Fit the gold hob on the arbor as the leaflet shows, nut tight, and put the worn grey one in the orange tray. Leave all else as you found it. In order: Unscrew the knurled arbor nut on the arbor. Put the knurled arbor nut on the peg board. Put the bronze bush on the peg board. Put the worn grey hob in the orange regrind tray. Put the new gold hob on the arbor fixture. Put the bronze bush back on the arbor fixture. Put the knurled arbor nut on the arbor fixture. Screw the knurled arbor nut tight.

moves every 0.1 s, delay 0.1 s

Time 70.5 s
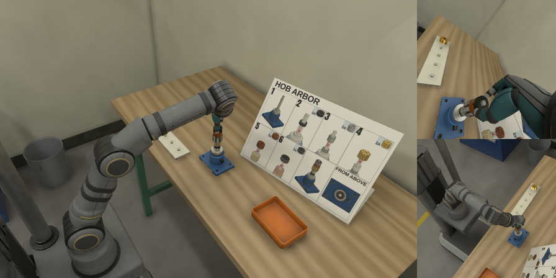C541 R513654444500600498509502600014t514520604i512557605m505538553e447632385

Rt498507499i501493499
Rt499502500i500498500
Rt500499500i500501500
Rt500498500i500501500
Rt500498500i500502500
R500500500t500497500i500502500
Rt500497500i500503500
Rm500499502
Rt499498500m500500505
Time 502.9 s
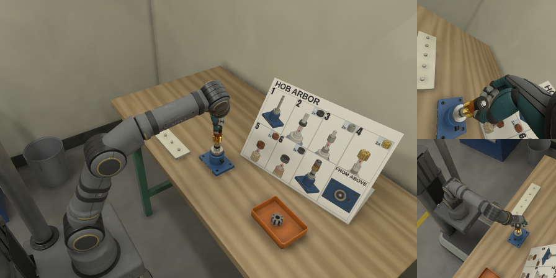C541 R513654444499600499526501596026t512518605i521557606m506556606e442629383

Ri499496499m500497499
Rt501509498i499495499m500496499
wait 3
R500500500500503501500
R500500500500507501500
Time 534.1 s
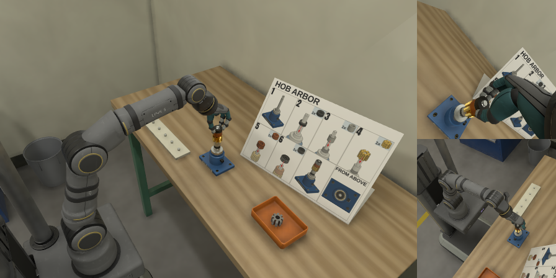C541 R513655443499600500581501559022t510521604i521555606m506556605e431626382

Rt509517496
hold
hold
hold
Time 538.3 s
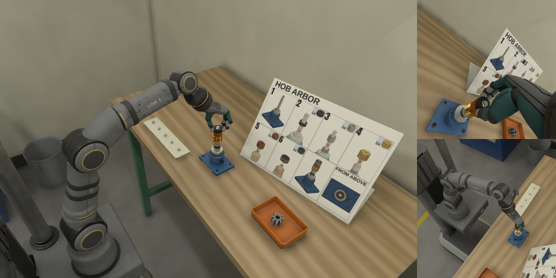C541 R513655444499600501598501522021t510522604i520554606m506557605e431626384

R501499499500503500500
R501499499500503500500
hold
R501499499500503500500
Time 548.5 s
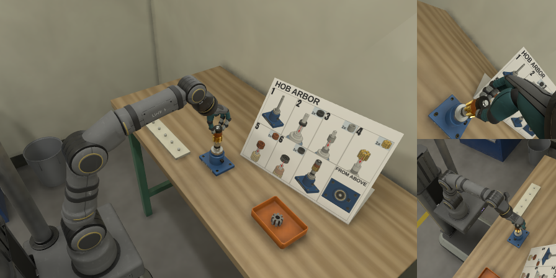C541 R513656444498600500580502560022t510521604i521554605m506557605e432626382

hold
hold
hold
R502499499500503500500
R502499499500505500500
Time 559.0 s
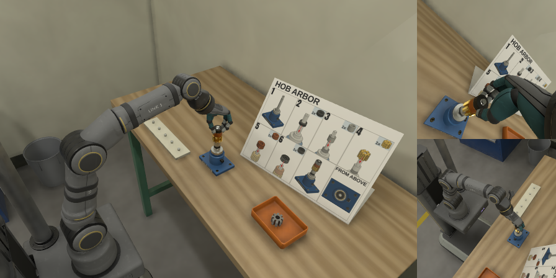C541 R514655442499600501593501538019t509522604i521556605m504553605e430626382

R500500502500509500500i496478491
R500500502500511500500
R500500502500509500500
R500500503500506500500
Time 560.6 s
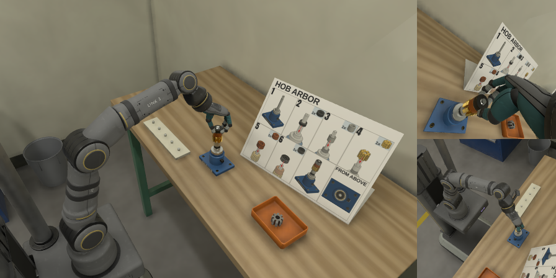C541 R514655442499600500599501514016t508524603i524555605m502551604e431626385

R501500501500500500500
Rt519538479i498477490m502488494
hold
Rt516538478m501493496
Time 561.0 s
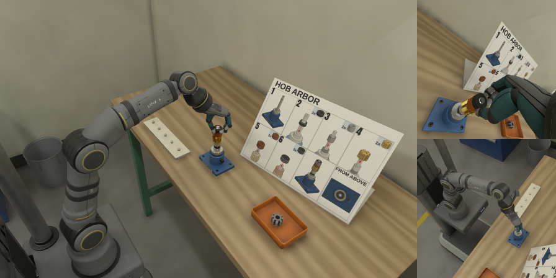C541 R514655441499600500599500514015t511524604i517556605m504547603e431626384

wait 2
Rt512530486i499482493m500494497
Rt505511497i500494498m500498499
Rt500499500i500501500m500501500
Rt501499500m500502500
Rt501499500i500501500m500502500
Rt502499500i500502500m500502500
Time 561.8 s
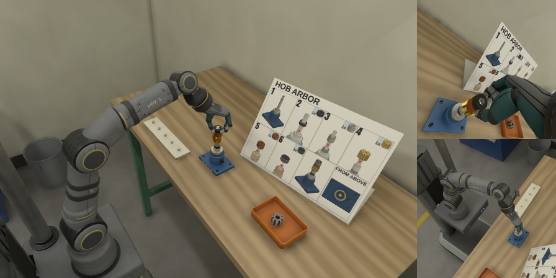C541 R514655442499600500599501514020t510521604i518558605m503549603e431626384

Rt503495500i500506500m501507501
Rt503490500i501511500m501516501
Rt503484500i501515500m501524501
Rt501490500i502510500m502518500
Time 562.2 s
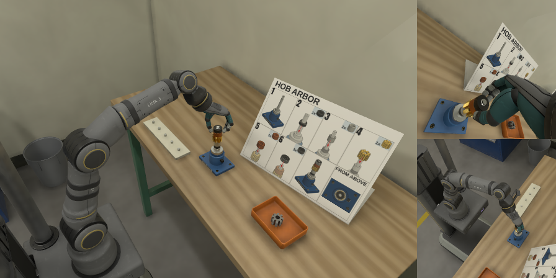C541 R514655443499600500599501514037t512514604i518566605m504561604e431626385

Rt500496500i502504500m501507500
Ri501498500
Rm500498501
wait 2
R500495502
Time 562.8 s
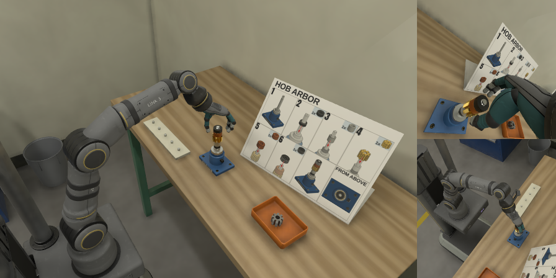C541 R514655443499600500599501514051t513507604i520571605m505572605e431626385

R500491503500501501500
R500487503
R500486501
R500484500
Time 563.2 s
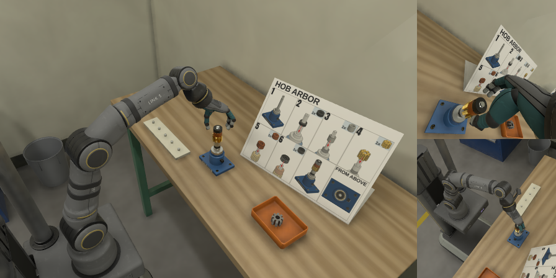C541 R514653443499600500599501513051t513507604i520571605m505572605e432627386

R500482499500499500500t500498500i500503500m500502500
R499479498500495500500t500492500i500509500m500508500
R496476496500491500500t500487500i500514500m500513500
R490474493500488500500t500484499i500514499m500516500
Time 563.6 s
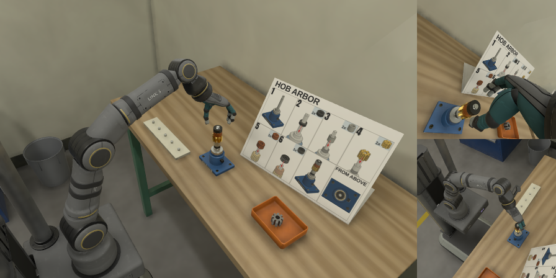C541 R513646443499600500599501516061t512503604i520577606m505576606e434627387

R485475491501487500500i500510499
R479479489500486500500
R476483487500486500500
R474485486500486500500
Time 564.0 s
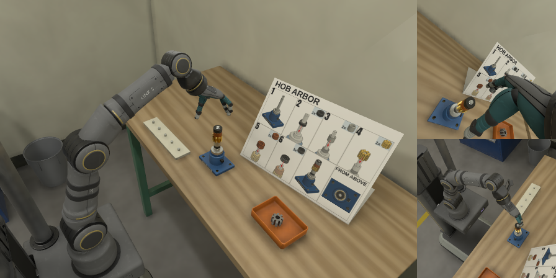C541 R508639440499600500595501531080t512490603i520588605m505590606e431626384

R474486486500487500500
R474486487500487501500
R475486487500487501500
R479487488500486501500
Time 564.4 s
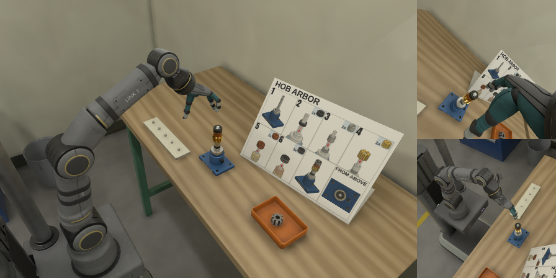C541 R499634436499600500589501545080t512489603i520588605m505590606e424624378

R482489489500487500500
R486492491500491500500
R489493493
R494496496
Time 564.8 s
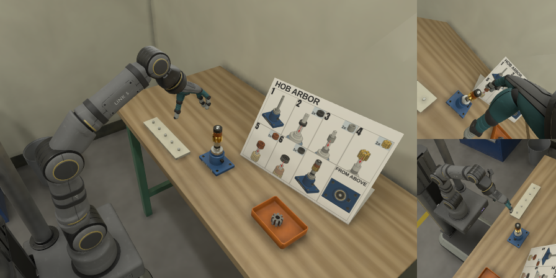C541 R492630432499600500582501557080t512489603i520588605m505590606e420624374

R497498498
hold
hold
hold
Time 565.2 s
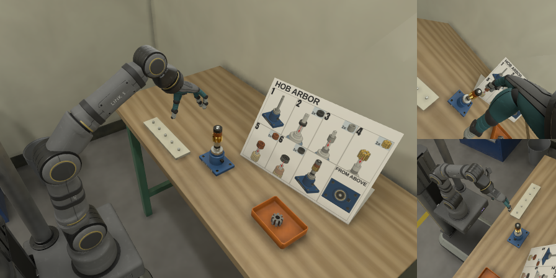C541 R491629432499600500582501557080t512489603i520588605m505590606e419624373

hold
hold
hold
hold
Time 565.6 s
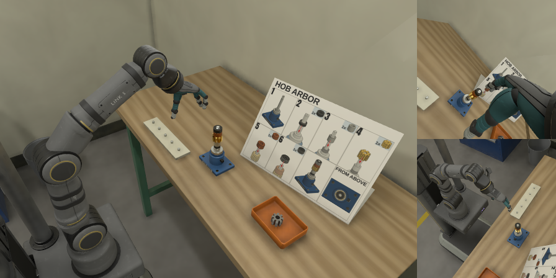C541 R491629432499600500582501557080t512489603i520588605m505590606e419624373

hold
hold
hold
hold
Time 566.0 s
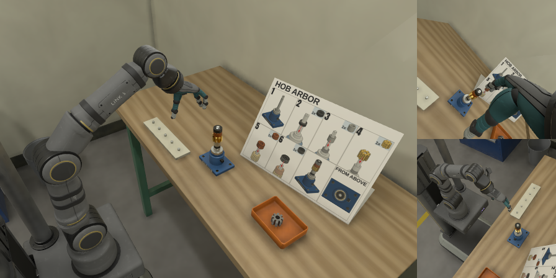C541 R491630432499600500582501557080t512489603i520588605m505590606e419624373

done
